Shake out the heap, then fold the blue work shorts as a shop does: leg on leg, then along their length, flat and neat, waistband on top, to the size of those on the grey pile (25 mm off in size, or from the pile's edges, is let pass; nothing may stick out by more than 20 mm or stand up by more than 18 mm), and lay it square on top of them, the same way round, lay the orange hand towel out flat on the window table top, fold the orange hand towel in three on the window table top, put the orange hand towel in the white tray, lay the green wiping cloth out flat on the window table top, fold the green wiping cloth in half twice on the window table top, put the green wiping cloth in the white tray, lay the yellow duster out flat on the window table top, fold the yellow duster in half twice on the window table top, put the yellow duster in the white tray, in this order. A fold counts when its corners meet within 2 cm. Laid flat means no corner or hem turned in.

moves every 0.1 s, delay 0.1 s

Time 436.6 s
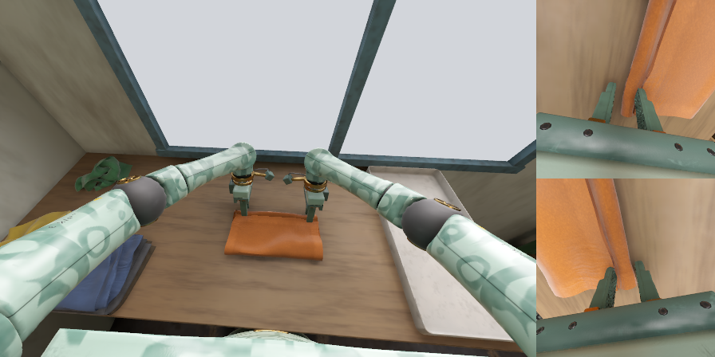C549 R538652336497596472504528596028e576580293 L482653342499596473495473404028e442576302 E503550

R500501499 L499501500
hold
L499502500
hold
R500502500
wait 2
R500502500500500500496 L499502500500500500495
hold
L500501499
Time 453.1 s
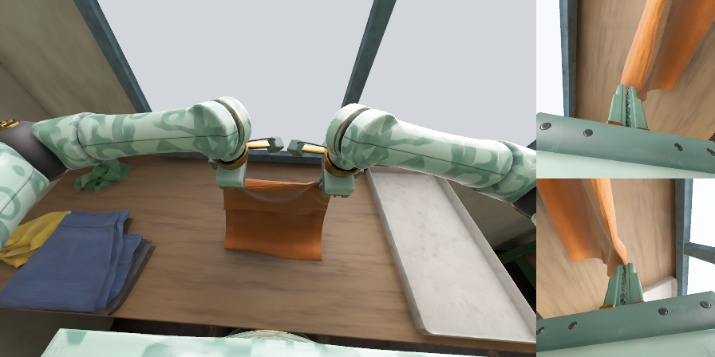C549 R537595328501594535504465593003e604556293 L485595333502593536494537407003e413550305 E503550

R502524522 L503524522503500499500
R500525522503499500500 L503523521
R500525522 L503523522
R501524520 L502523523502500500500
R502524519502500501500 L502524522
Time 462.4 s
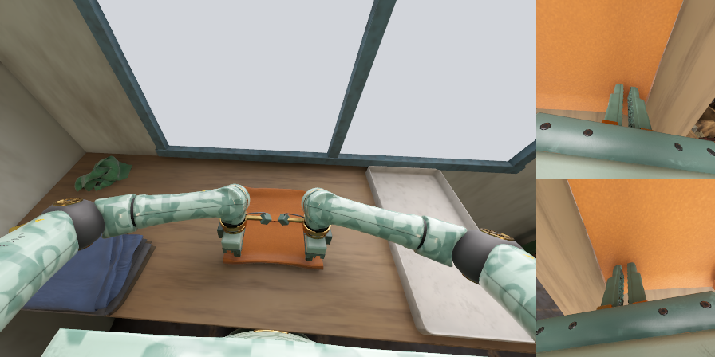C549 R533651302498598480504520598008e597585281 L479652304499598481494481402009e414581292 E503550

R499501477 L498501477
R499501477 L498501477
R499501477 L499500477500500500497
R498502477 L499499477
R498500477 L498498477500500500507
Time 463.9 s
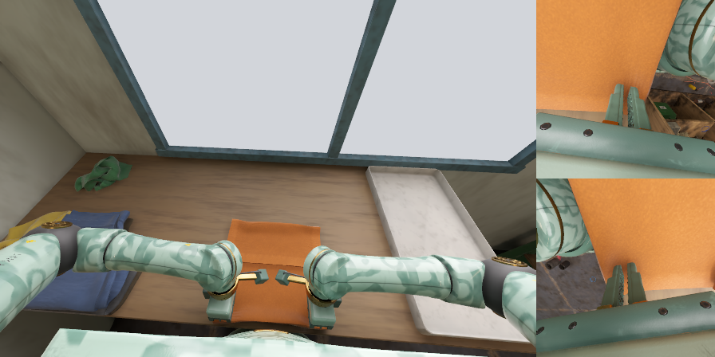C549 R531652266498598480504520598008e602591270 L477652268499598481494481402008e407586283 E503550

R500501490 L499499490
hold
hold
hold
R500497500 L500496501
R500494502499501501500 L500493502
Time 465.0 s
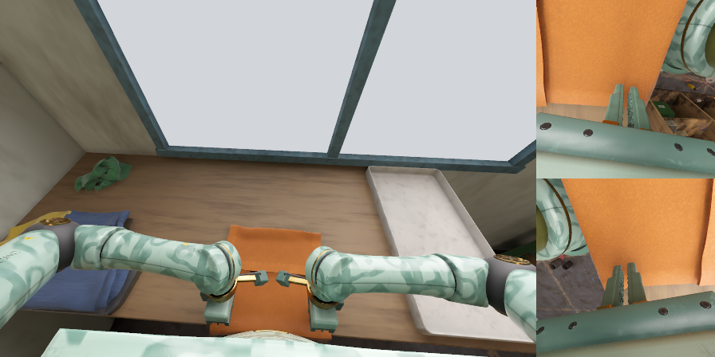C549 R531649267497598479505521598008e603589271 L477649269499598481494481402008e407585285 E503550

R500509509 L501509510500500500500
R500509503 L500509504
R500506500 L500506502
L500503501
hold
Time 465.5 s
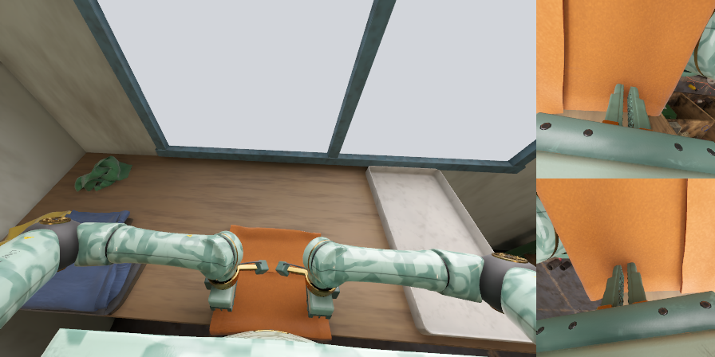C549 R531652271497598479505521598008e602590272 L478652274499598480495480402008e407585285 E503550

hold
hold
L499501500
hold
hold
L500501499
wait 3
R500501498 L500501498
R500501496 L500501496
R500501492 L499500492
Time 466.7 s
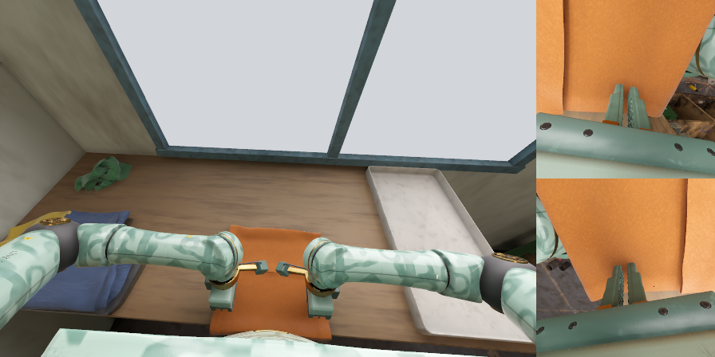C549 R531652271497598479505521598008e602590272 L478653274499598481495481402008e407585284 E503550

R500500489 L499500489
R499500487 L499500487
R499500486 L500499486
R499499486 L499499487
R499499487 L499499487
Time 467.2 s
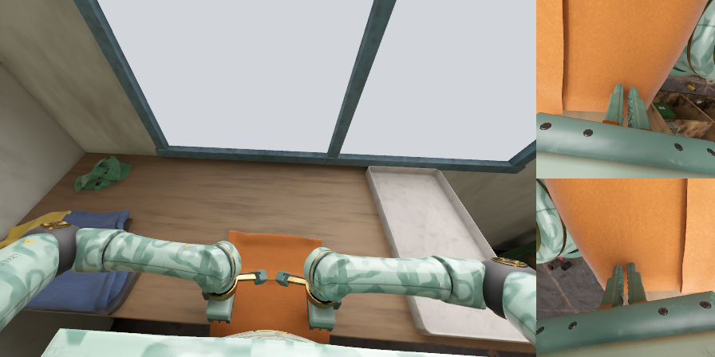C549 R531652265497598479505521598008e603591270 L477652268499598481495481402008e407586283 E503550

R500499489 L499499489
R500499491 L500500492
R500500494 L500501494
hold
R499501499 L500501499
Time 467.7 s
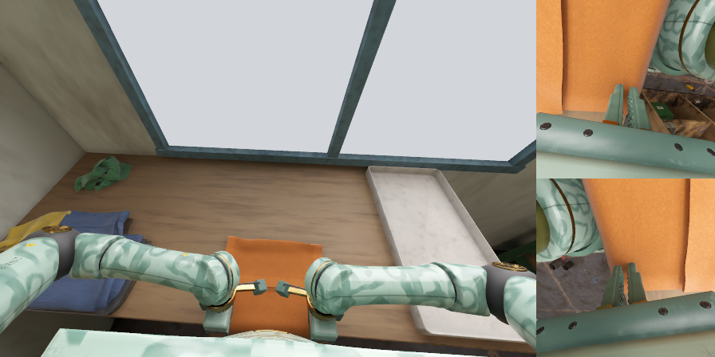C549 R531652261497598479505521598008e603592268 L477652264499598481495480402008e406587282 E503550

hold
R500501500
hold
hold
hold
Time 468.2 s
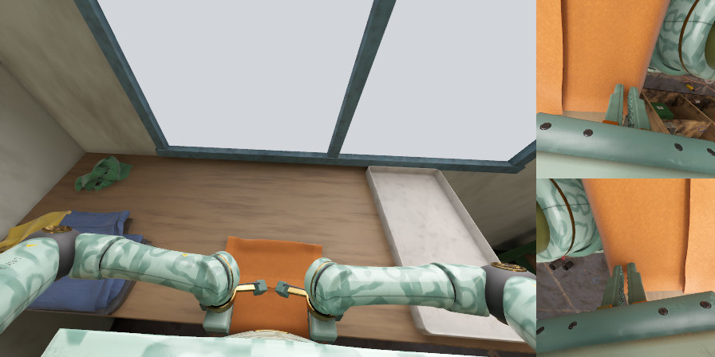C549 R531652261497598479505521598007e603592268 L477652264499598480495480402008e407587282 E503550

hold
hold
hold
hold
hold
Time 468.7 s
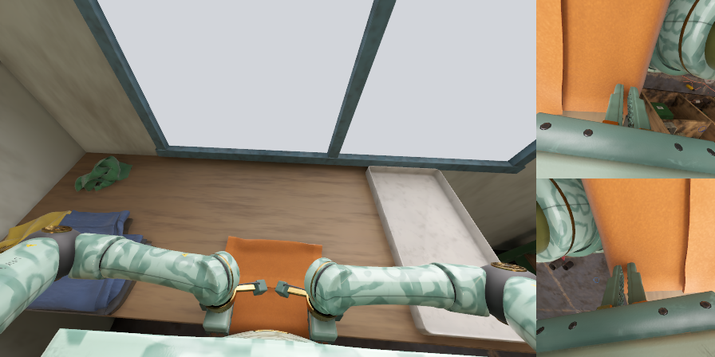C549 R531652261497598479505521598007e603592268 L477652264499598480495480402008e407587282 E503550

hold
hold
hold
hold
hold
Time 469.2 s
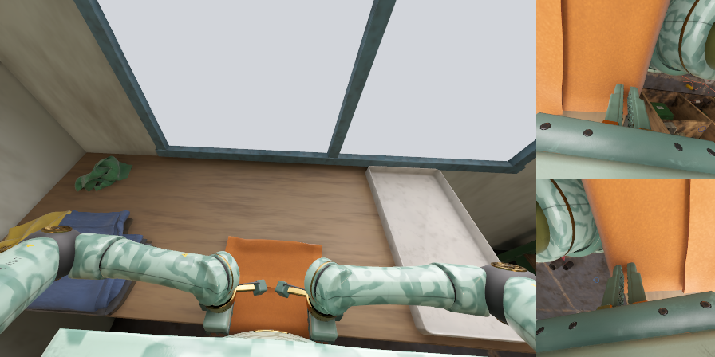C549 R531652261497598479505521598007e603592268 L477652264499598480495480402008e407587282 E503550

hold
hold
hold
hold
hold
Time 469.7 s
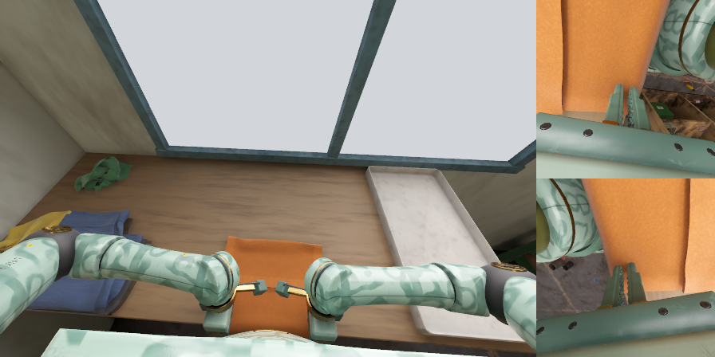C549 R531652261497598479505521598007e603592268 L477652264499598480495480402008e407587282 E503550

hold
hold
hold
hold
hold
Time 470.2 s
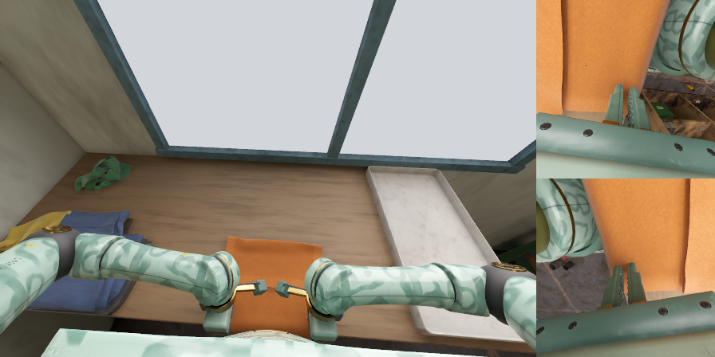C549 R531652261497598479505521598007e603592268 L477652264499598480495480402008e407587282 E503550

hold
R500497500 L500496501
R500492502 L501492503
R500487506 L502487509
R500485511 L503485515501500500500
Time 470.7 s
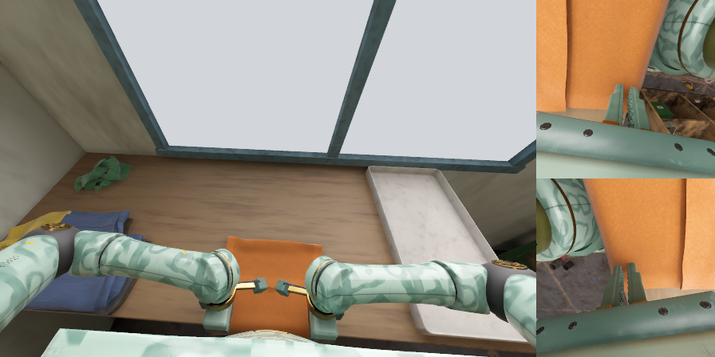C549 R531650262497598479505521598008e603591269 L477650265499598480495480402008e407587283 E503550

R501489523502499500500 L503488526502500500500
R503495536503499500500 L503493536502500500500
R503498543503500500500 L503497542503500500500
R503499545503500500500 L504498544504500500500
R502499546504500500500 L503500545504500500500
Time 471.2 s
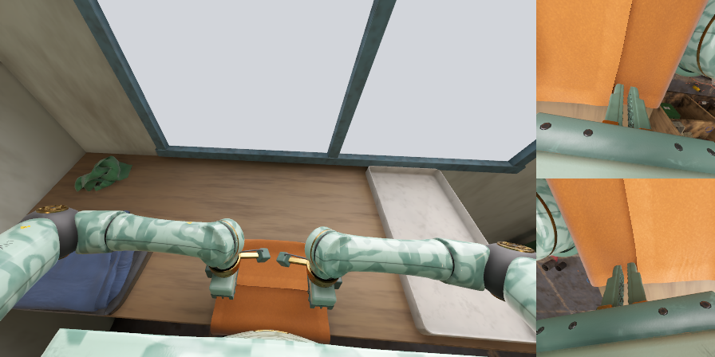C549 R532646278497598483504518598008e603586275 L479646282499599484495484401008e408581288 E503550

R502498545504500500500 L502502546504500500500
R502499542504500499500 L503502544504500499500
R502502537504500500500e493499506 L503502539503500499500
R501507526503500500500 L502505527503500500500
R501511514503501500500 L500509514503500500500
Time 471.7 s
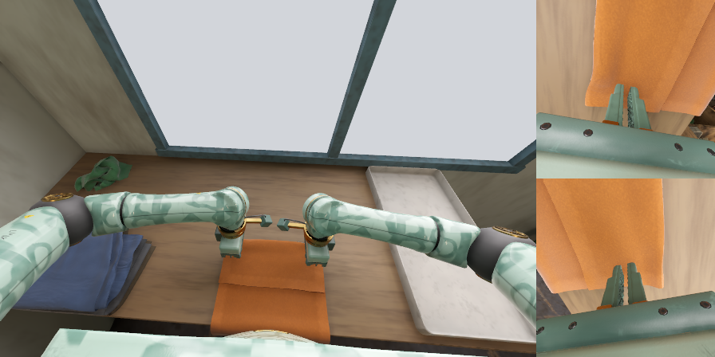C549 R533647300498599489504512599008e600583281 L480647305500599490494490401008e411578293 E503550

R500511507 L499510506
R500508503 L498508503
R500505501 L499504501501500500500
hold
L500500500
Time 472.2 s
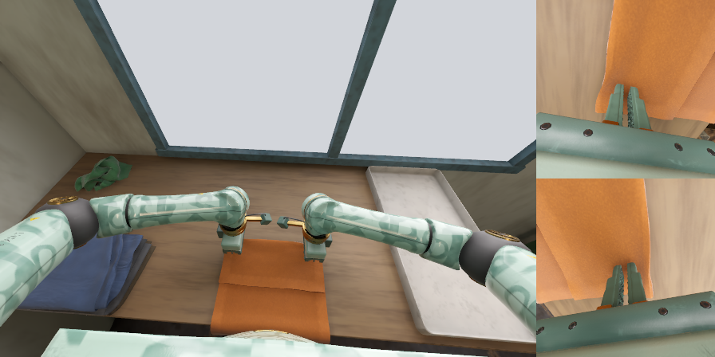C549 R533651303498600490505510599007e598585280 L480651308500600492494492400008e413579292 E503550

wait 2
L500500499
R500500499 L500501499
R500501499
L500501500
R500501500
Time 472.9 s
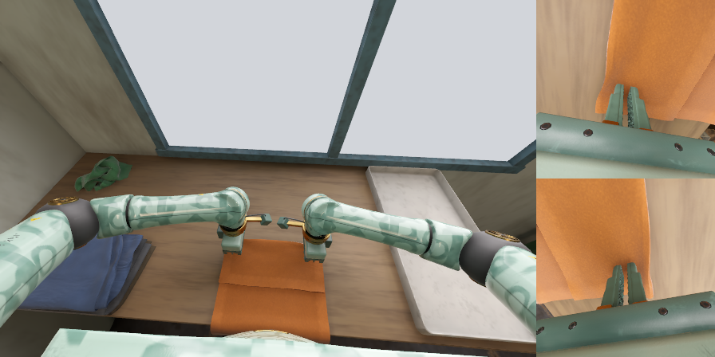C549 R533651303498600491505509599008e598585280 L480651308500600492494492400008e413580292 E503550

L500501499
hold
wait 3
R500501499
L500501500
hold
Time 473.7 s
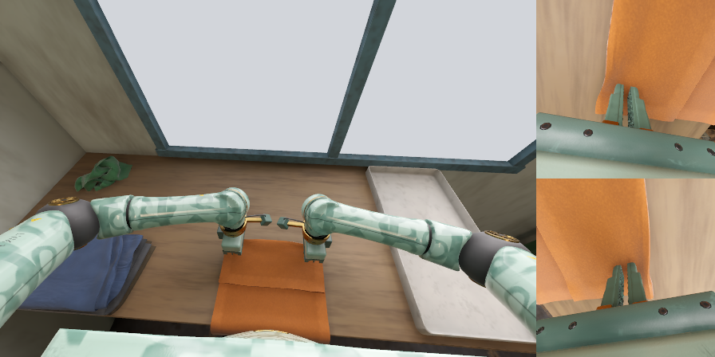C549 R533652303498600491505509599008e598585280 L480652308500600493494493400008e413580292 E503550

hold
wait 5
R500500502 L500501501
R501501505 L500501504
R501501509 L501500508
R501501513 L501500513
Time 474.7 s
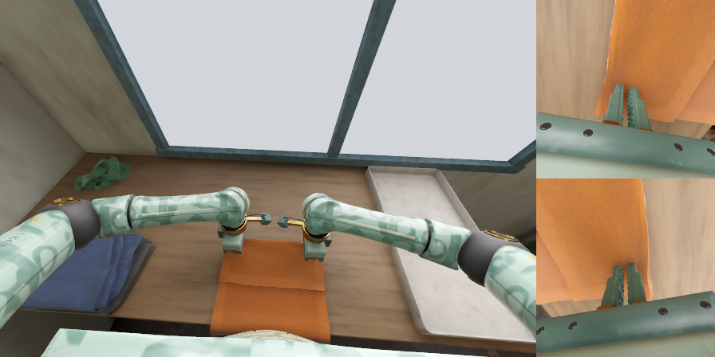C549 R533652305498600491505509599007e598585280 L480652309500600492495492400008e413580293 E503550

R501501516 L501501515
R500501517 L501502515
R500501517 L501501515
R501502517 L501501516
R501502517 L501501516
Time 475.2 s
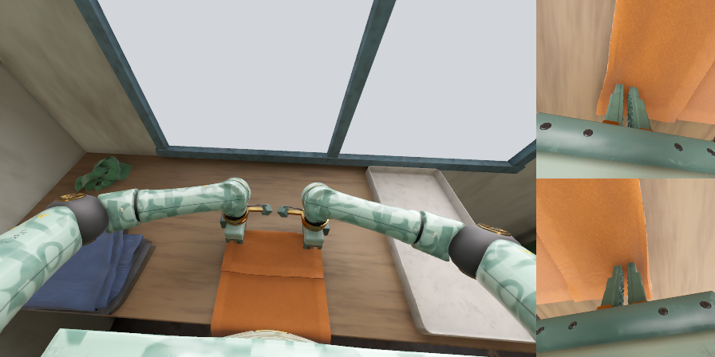C549 R533652313498600490505510599007e595584283 L480652317500600492494492400008e416579294 E503550

R501501517 L501501516
R501502517 L500502515
R501502517 L501502515
R501501516 L501501515
R501502517 L501502516
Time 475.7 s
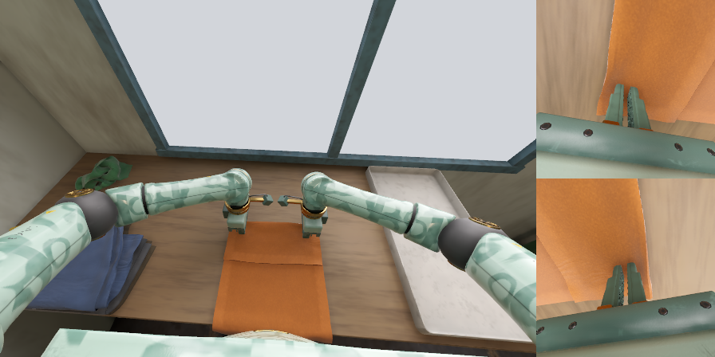C549 R534652322498600490505510599007e592583286 L481652325500600492494492400008e419579296 E503550

R501502517 L500502516
R501502517 L500501516
R501502517 L500502516
R501502517 L501502516
R501502515 L501502514
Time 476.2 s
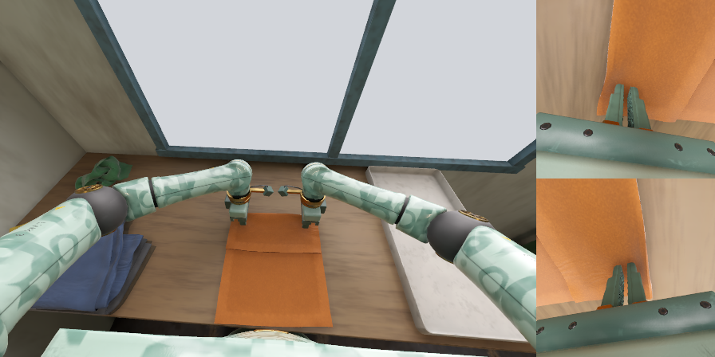C549 R534652330498600490505510599007e587582289 L481652333500600492494492400008e424578298 E503550

R501502512 L500502511
R500502508 L500501507
hold
L500502501
hold
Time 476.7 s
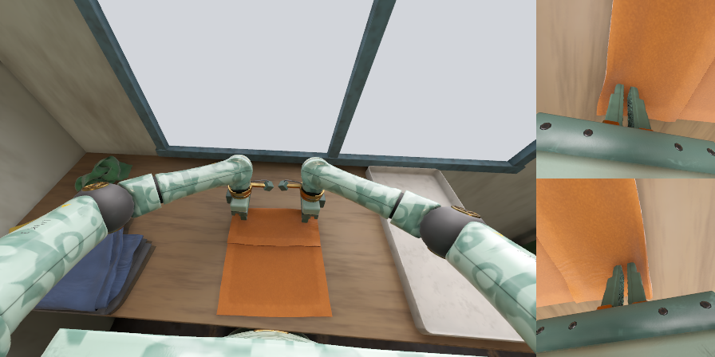C549 R534652335498600491505509599007e584581290 L481652337500600492494492400008e427577299 E503550

hold
R501498498501500500500 L499497499501500500500
R501493496502499500503 L498493497502500500503
R502490491504499499500 L496489492503500500500
R503487485505500499509 L495486487504500499508
R505490477505500499500 L493489479506500499500
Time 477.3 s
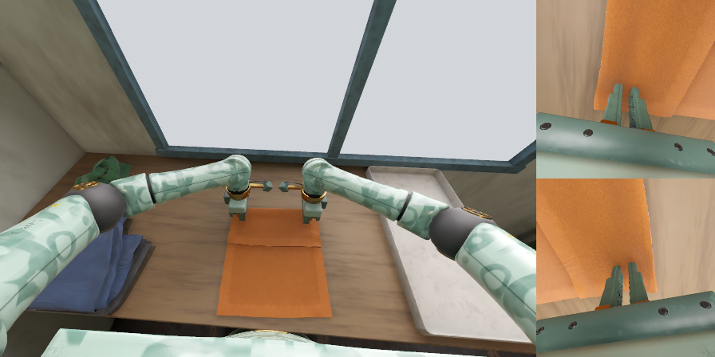C549 R535649332499600495504505600019e588581289 L480649334500600496495496400019e423576299 E503550

R507495472506500500509 L491495472506500500509
R507499470506500500500 L491499469506500500500
R505500471506500500504 L493500470506500500504
R502500476505500500500 L496500475505500500500
R501500483503500500500 L497501481503500500500
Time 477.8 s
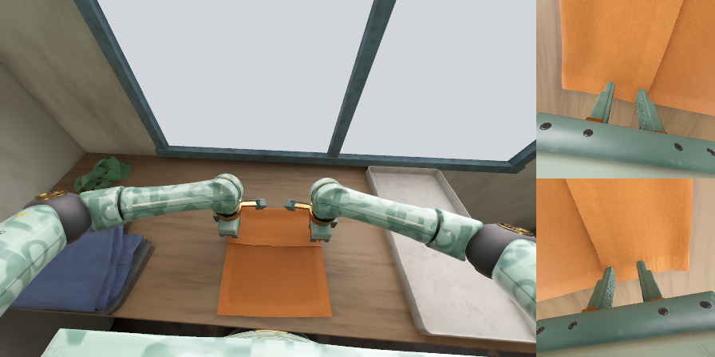C549 R538647317499600507504493600032e600581282 L476647320501600508495508400032e410577293 E503550

R501500491 L499501490
R501500497500500499500 L499500497500500500500
hold
L500500500
R500500499 L500501500
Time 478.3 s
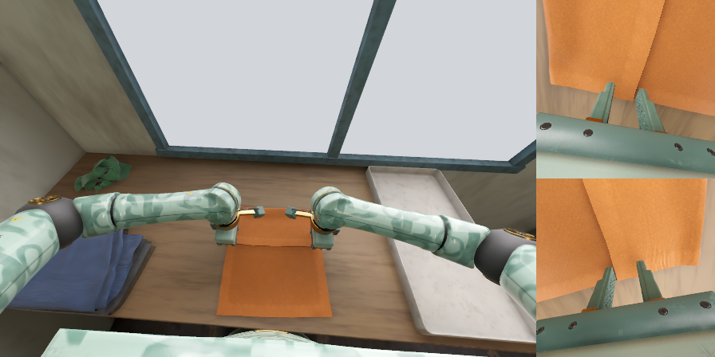C549 R538647314500600509504491600032e602582280 L476647316501600510495510401032e408577291 E503550

R499503497 L500503499
R498506495 L499506497
R498508494 L498509496
R499509494 L498510496
R499508496 L499508497
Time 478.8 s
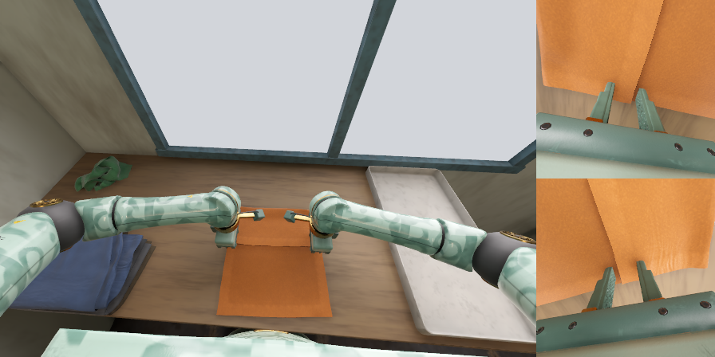C549 R538650312500600508504492600032e602583279 L475650315501600510495510401032e408579290 E503550

R500505499 L500505498
R500503500
R500501500
L500500500
hold
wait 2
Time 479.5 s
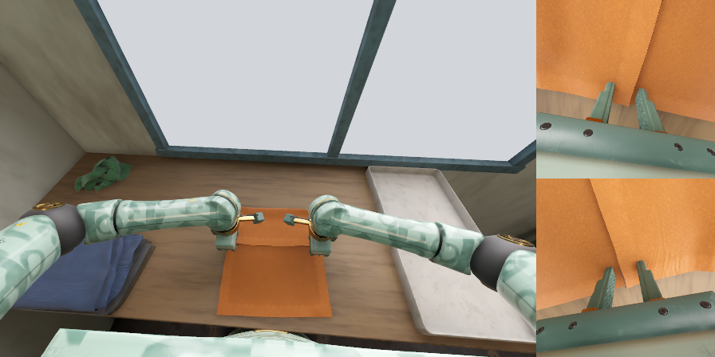C549 R538652312500600509504491600032e601585278 L475652315501600510495510401032e408580290 E503550

R500501500 L500501500
hold
R500501500 L500501500
R500501500 L500501500
hold
R500501500 L500501500
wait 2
R500501500500500500497 L500501500500500500497
R500501500499500501500 L500501500499500500500
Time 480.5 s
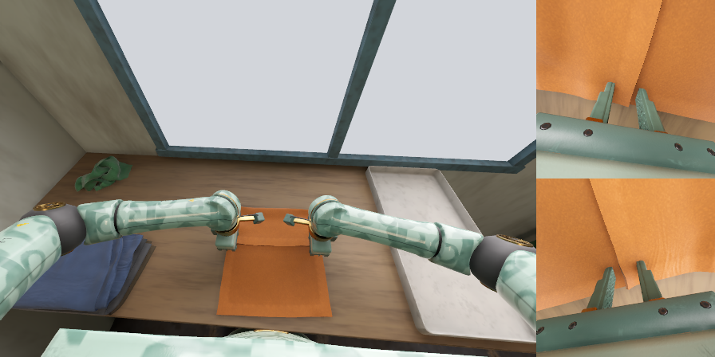C549 R538652312500600509504491600032e601585278 L475653315501600510495510401032e408580290 E503550

R500500501498500501492 L500500500498500500496
R500500501 L500500501
R500501502499500500497 L500501502500500500495
R500501502500500500500 L500500502
R500500502501500500496 L500500502501500500496
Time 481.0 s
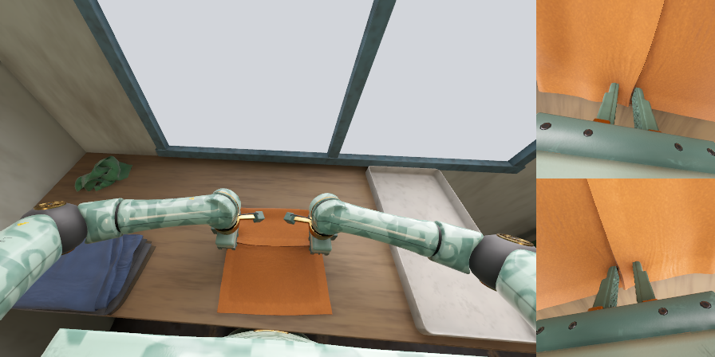C549 R538652313499600507504494600021e601584278 L475653316501600508495508400021e409580290 E503550

R501500503502500500500 L500501503
R501501502502500500495 L500501503502500500494
R500501502502500499500 L501500503
R500500502502500499497 L500500502502500500497
R500500502502500500500 L500500502502500500500
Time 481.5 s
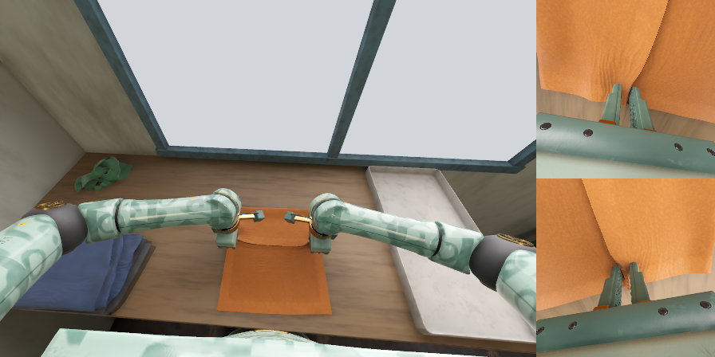C549 R538652314499600509505491599013e601585278 L475653317501599511495511401013e409580290 E503550

R500501501501500500497 L500501502502500500497
R500501501501500500500
R500500501501500500500 L500501501501500500496
R500500502 L500500501
L500501501
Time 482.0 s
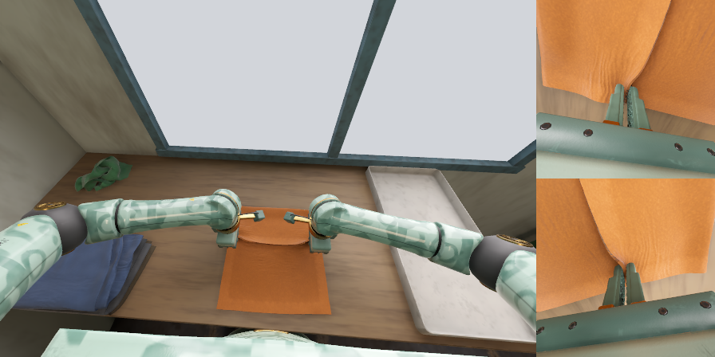C549 R538652315499599512505488599005e601585278 L476652318501599513495514401007e408580290 E503550

R500501502
L500501501
R500500501
L500501501500500500490
hold
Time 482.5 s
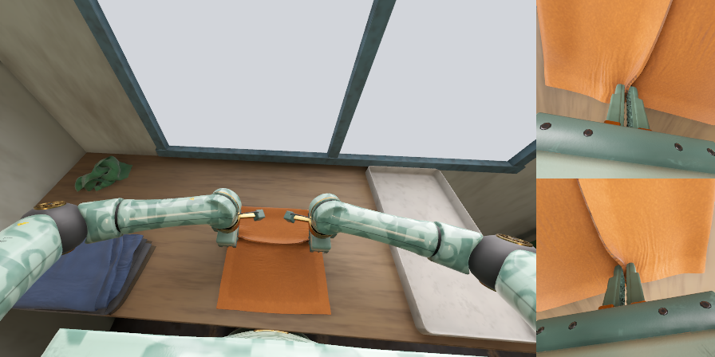C549 R538652315499599512505488599005e601585278 L476652318501599514495514401006e409580290 E503550

L499501500
R500501500 L499502498
L500501498
hold
hold
hold
L500501499
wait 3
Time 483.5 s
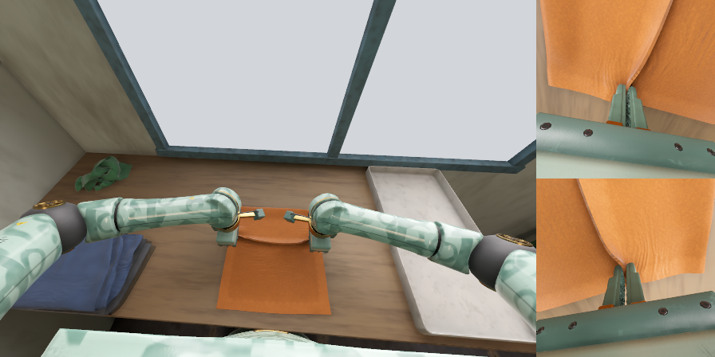C549 R538652315499599512505488599005e601585278 L475651319501599514495514401003e408580290 E503550

hold
L500501498
hold
L500501499
hold
hold
hold
hold
L500500499
hold
L500501499
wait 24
R500501500
hold
hold
hold
hold
R500500500500500500503
hold
R500501500500500500495
hold
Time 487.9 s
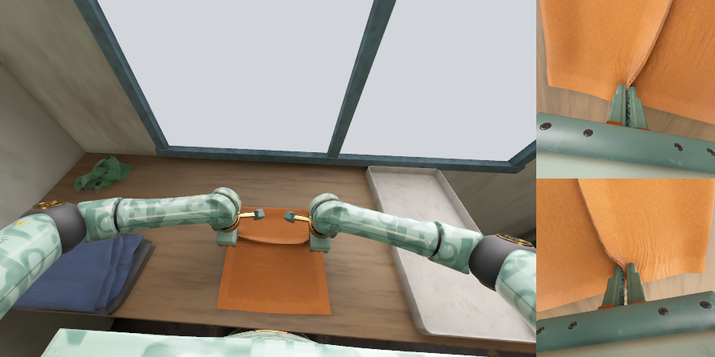C549 R538652315499599512505488599006e601585278 L476651318501599514495514401003e408579290 E503550

hold
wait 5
R500497502501500500500 L500497501
R500492504 L500494503501500499500
R501486507502500500500 L500489506502500499500
R501481509503500500500 L501485507503500500500
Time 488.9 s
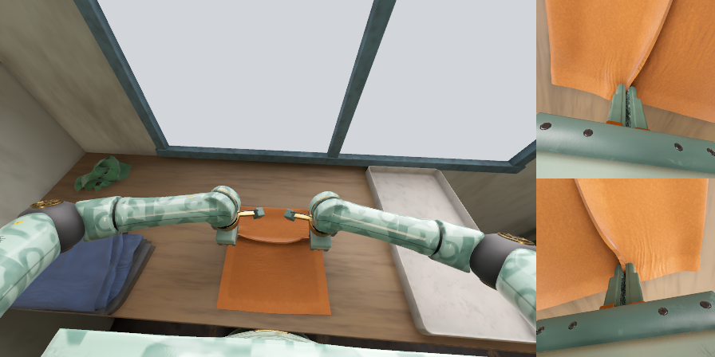C549 R538650316499599513505487599003e601584278 L475649319501599515495515401003e408579290 E503550

R501480511504500499500 L501483509503500500500
R501482512504500499500 L502483510504500500500
R500483513504500500500 L501482510504500500500
R500483513504500500500 L501482510504500500500
R502482514504500500500 L501481510504500500500
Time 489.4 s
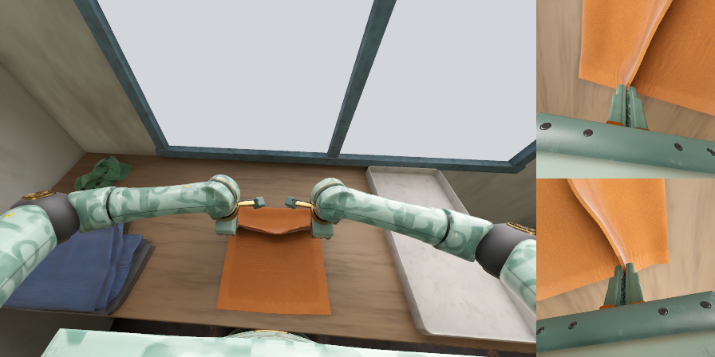C549 R538640323499598520505480598003e602580281 L476640324501598521495521402003e407575292 E503550

R503482515504500500500 L501482511504500500500
R503482514504500499500 L501484511504500500500
R502483512505500499500 L501486510505500499500
R501489507505500500500 L501490505505500499500
R501496502505500500500 L500496501505500500500
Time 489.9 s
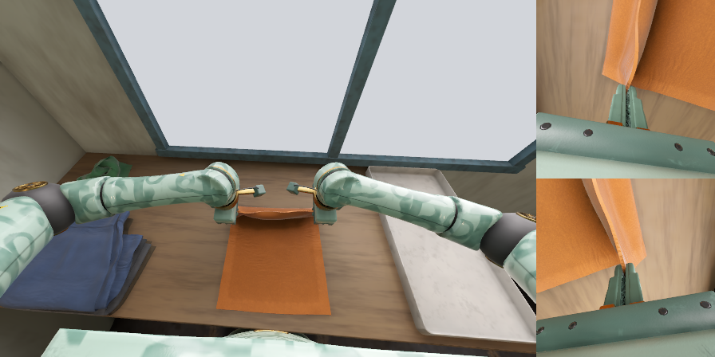C549 R539631330500596528504472596003e603576284 L476632330502596529495529404003e407571294 E503550

R500504495505500500500 L500504495505500500500
R499509490505500500500 L499510491505500500500
R499512487505500499500 L499513488505500500500
R498514485505500499500 L500513486505500500500
R499515485505500500500 L499514484505500499500
